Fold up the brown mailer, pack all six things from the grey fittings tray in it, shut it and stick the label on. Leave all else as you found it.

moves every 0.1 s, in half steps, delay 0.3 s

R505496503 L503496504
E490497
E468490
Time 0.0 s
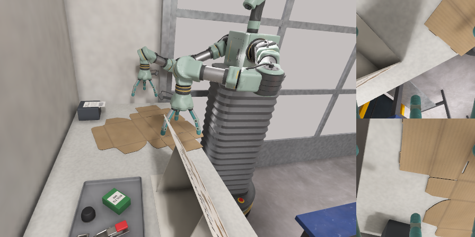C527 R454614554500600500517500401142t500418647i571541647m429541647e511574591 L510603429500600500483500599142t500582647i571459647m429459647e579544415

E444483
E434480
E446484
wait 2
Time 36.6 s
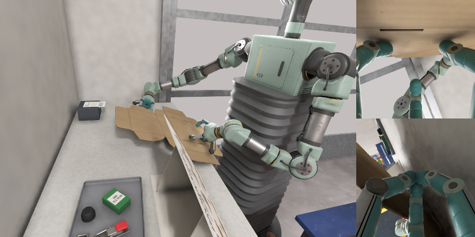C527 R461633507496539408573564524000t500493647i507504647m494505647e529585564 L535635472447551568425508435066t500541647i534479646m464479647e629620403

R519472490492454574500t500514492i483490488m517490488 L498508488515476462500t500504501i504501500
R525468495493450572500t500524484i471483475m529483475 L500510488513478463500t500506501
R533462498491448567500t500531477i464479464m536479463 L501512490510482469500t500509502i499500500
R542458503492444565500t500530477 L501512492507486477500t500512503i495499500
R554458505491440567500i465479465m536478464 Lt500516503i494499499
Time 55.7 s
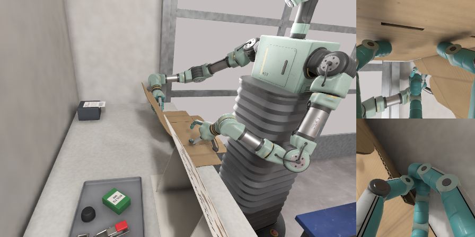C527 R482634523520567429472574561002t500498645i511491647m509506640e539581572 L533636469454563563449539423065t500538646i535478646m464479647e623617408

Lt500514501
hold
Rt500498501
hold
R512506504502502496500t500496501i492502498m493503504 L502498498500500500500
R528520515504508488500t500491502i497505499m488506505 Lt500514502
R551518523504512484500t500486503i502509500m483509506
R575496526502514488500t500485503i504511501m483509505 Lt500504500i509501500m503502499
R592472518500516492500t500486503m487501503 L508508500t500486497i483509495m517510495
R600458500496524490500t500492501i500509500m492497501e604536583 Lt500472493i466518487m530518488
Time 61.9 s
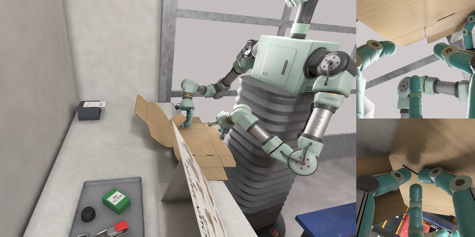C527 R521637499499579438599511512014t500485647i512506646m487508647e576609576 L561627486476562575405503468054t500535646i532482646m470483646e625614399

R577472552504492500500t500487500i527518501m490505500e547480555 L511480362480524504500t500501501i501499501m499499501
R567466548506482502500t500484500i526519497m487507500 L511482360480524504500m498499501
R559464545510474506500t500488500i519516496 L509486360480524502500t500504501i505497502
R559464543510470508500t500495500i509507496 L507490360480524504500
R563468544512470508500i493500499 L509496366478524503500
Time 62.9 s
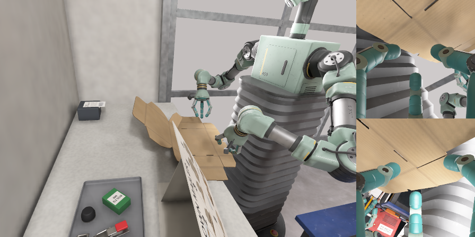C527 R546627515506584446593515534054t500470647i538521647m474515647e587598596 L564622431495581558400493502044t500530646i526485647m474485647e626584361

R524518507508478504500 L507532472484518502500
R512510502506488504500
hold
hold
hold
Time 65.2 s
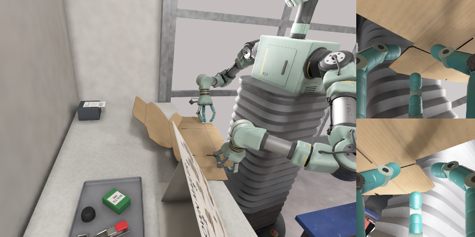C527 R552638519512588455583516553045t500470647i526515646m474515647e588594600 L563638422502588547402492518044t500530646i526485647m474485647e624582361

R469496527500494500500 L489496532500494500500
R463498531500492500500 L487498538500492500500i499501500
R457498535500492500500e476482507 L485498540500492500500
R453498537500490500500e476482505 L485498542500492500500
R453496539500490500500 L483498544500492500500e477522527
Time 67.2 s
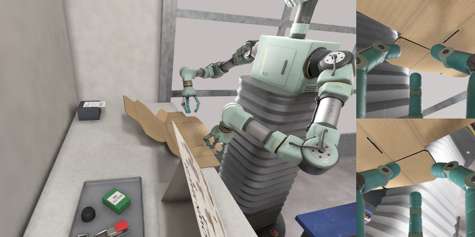C527 R530631535519588457575516565045t500470647i526515646m474515647e574581605 L554631443494588546400492504044t500530646i526485647m474485647e611588371

R504496498
L504496498
R504496498
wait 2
R489490474498514496500t500505500i497498500m504498500 L517490522506494500500t500504500i503498500m496498500
R475486445498530492500t500513500i490494500m511494500 L531482549514488500500t500510500i509495500m490495500
R466484421496542488500i490494500m511494500e469556439 L540478573518484498500m491495500
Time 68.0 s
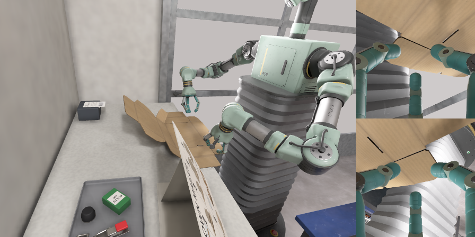C527 R530631535519588457575516565045t500470647i526515646m474515647e573581605 L554631443495588546400492504044t500530646i526485647m474485647e611588371

R464486411496546486500t500506500i490494500m507496500e470564429 L540478583520482498500
R468490405496548486500t500505500i495497500m505497500 L536480589520482498500
R470496403496548486500t500502499i499499499m502498499 L532484593522482499500t500501500
R474500403496548488500t500508497i493496496m510494495 L528490597522482499500
R478506403494548488500t500501500i499500500m502499499 L524496599522482499500
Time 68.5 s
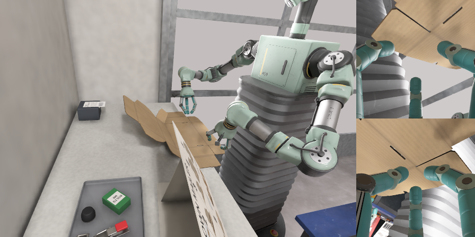C527 R524629525515586452586512549022t500481647i517510647m483510647e570588598 L559629453491585553400493496063t500540646i534480647m466481647e614593374

R484512408494548488500t500505498i493496497m507496497 L520504597520482498500
R488518416494548486500t500509496i488493494m511494494 L514510594520482500500
R492522428496548486500t500498501i502501502m497502502e505536446 L506522588520482498500
R495524442496546488500e507524464 L498530580522482499500
R499528462498534492500t500494503e510516482 L486540562522482499500
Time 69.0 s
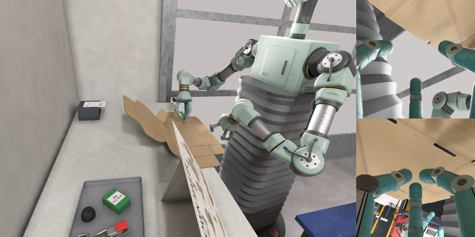C527 R518630506506584446598504517010t500486646i512507645m490506645e566600582 L564627472485576563402496482065t500540646i535480647m465480647e617604385

R502532482i503502501 L479544543520480500500
R502534494 L473542521520480500500
R504534498 L474536505518482500500
R502522498 L482524498514486500500
L492512496508492500500
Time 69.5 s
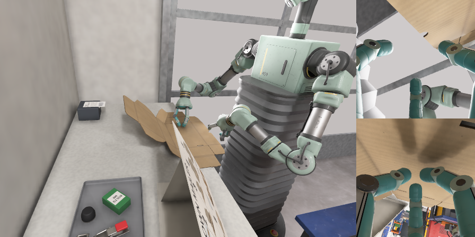C527 R516636495497582443599496490014t500485647i513508647m487508647e568606574 L562633488478566571405501469065t500540646i535480647m465480647e624614399

Ri507501503
R504512498i508501504
R504512498500500498500i510501505
Ri511500505
Rt500498501i512501506 L494498498
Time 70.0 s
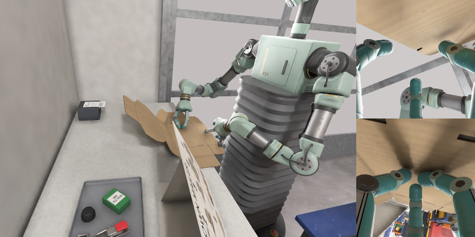C527 R516639495496582443599497489011t500485646i508507644m487508647e569607574 L559638489471560575408504461065t500540646i535480647m465480647e630617403

Ri514501506 L480498496
Ri515501506 L468496491
Ri516501506 L460496489
Ri518502507 L462490489t500502500i502499500m498499500
Ri519502507 L470478491502498498500
Ri520502507 L476464495500498494500t500504500i504498500m496498500
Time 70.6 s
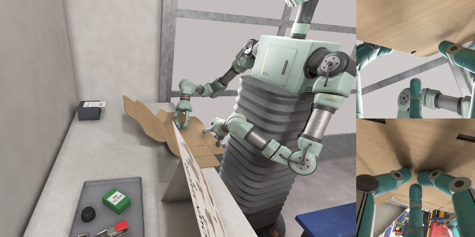C527 R516639495496582443599496488011t500485646i507507644m487508647e569607574 L556638488471560575408504461065t500540646i535480647m465480647e628617403

Ri521502507 L478452495498496488500
Ri523502507 L472448495490494482500t500505500i504498499m495497500
Ri524503508 L464448495483492472500t500504500
Ri525504508 L456454493473488459500t500506500i502499499m495497500
Ri526504508 L452460489467484449500e352414496
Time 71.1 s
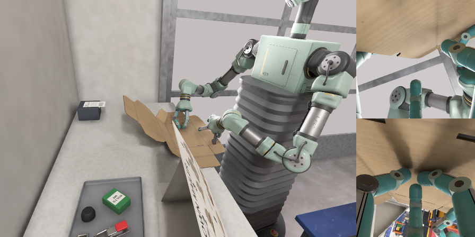C527 R516639495496582443599496488011t500485647i508506644m487508647e569607574 L550633487473561574409508460076t500544646i542475647m461478647e622615403

Ri527504508 L449472479459476439500t500505500i499500500m496497500e338384490
Ri529505508 L449484469452470433500i498502500e340368496
Ri530505508 L451496459446464431500t500505500i500501500m495497500e350360510
Ri531506508 L457506453442458433500t500504500e369368531
Ri532507508 L463512449440450438500t500505500i501501500m495497500e395384543
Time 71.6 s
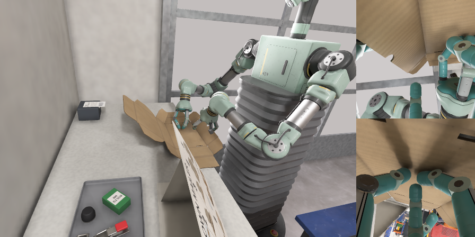C527 R516639494496582443599496488011t500484647i508506644m487508647e569607574 L542627485488581558419526447091t500551646i549471646m456475647e598603403

Ri533507508 L471518445439442446500i501503500e417400548
Ri534508508 L477524447445442457500t500504500i502504500m497498499e439426549
Ri536508508 L481532452451446467500m498499500e457450547
Rt500501500 L485534462463458479500i498507501e471470539
Ri538509509 L491534476476474489500e483484528
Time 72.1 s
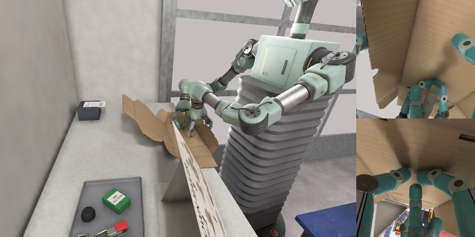C527 R516639494496582443599496488011t500484647i508505644m487508647e569607574 L535630475515596523455527415103t500558646i553466646m450471647e574579408

Ri539510509 L494530488i493507502e494494516
Ri540511508 L496532492i489508503
Ri540512508 L494528494i485509503
Ri541512507 L496522494i483509503
Ri541513507 Li484508503m499500500
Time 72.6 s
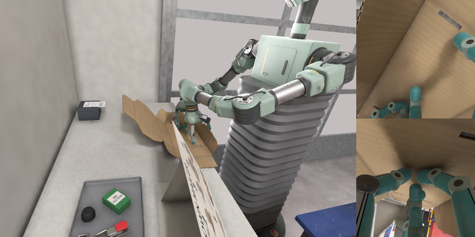C527 R516638494496582442599497488011t500485647i509505645m487508647e569607573 L533636470524597508479513403111t500560647i562467644m448470647e568572415

Ri542514507 Lt500497501i489504502m506505500
Ri543514507 L498516496t500491501i486506501m514510500
Ri543515507 Lt500489500i486506500m517511499
Ri544515507 Lt500493500i492503500m509507500
Ri544516507 L500514500502502498500t500490499i492504499m507505499
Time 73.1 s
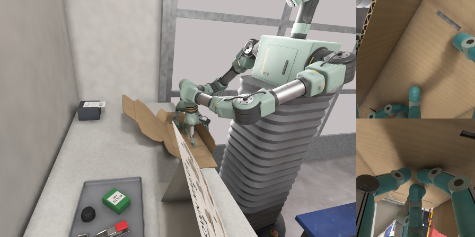C527 R516638494496582442599497488012t500485647i510505645m487508647e569607573 L533637470522597507479512403101t500559646i551473647m450469646e568573416

Ri545516506 Lt500492500i496502500m500501500
R506516506i545517506 Lt500495500i499501500m497499500
R506498508i546517506 Lt500498501i500500501m496498501
R504474510t500503500i529510508m502499500 Lt500499501i501499500m495498501
R503442522498496504500t500506500i504501503m504497500
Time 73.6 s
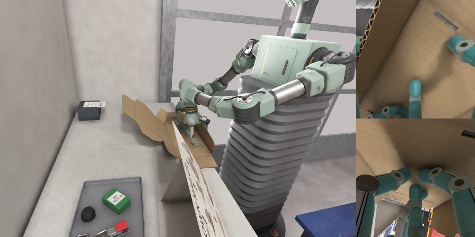C527 R516638494496582443599497488012t500485647i511506646m487508647e569607573 L532638469522597506479511403081t500553646i544475646m464478645e568572416

R503414536494492514500i493497499m505497500 Lt500500501i500499500m494497501
R509398560489488522500t500506500i483494496m505497500e512466566
R518398582487486526500t500506500i486495497m505497500 Li499500500
R533418605487486526500i491496498m505497500 Li499500500m494497501
R547438619487486526500i493496498
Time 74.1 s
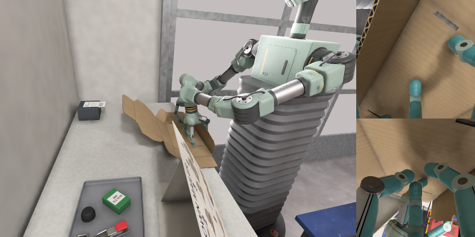C527 R516629498494581441600500491011t500490647i517508649m490505647e567604577 L532638469522597505479510403084t500553646i547474646m463478646e568572416

R563466624487486526500t500505498i494496497m506496497e634472591
R575490618487486528500t500506497i494496497m506496496
R578522600487486528500
R574552578487488526500 Li499500500
R553570547487488526500m506496496 Lm494497501
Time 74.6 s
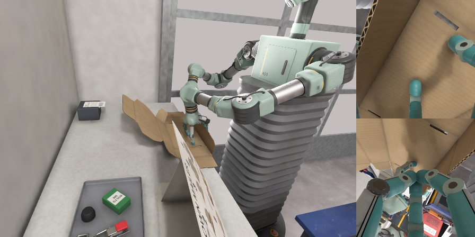C527 R524615519486573434598518499000t500493648i507504648m493504648e582596596 L532638469522597505479510403085t500553647i548473646m463478646e568572416

R529576523487486526500i494496496
R504560500490472520500
R486536490494456512500m506496497
R472514485498442504500t500505497i494497497e385474521
R466502483500436500500e359464519
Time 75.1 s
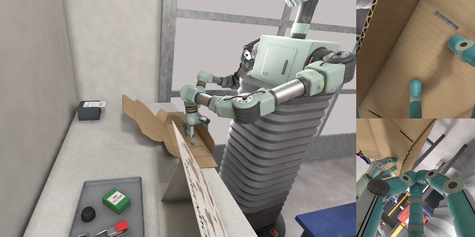C527 R536626531480563425593536506000t500494648i507504647m494504647e612597600 L532638469522597505479510403086t500553647i548473646m462478646e568572416

R456496481504446500500
R447492475508460500500m506497497
R445490467514470502500t500504498
R451488459520472504500i495497497
R461488453522474507500
